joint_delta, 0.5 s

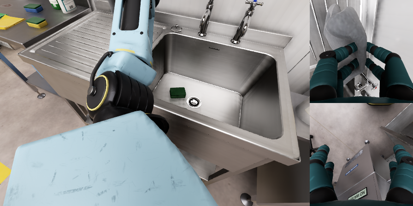R joints 145 54 -126 110 -59 91 136, 418 -242 1033, 0 0 -100, 0 100 0, 112, tips 19 -66 131, 19 66 131, -19 66 131, -19 -66 131. L joints 131 50 57 52 106 87 -61, 199 842 1131, 46 46 -76, 51 57 65, 5, tips 18 11 131, 19 -11 130, -19 -9 131, -19 12 132. Torso joints 610. Camera 77 71 1301, 20 56 -80, 94 -34 0

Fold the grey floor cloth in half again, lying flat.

Rt500500500i500500500m500500500r500500500 L404524513540414597468495t500487493i500519491m500521489r500478489
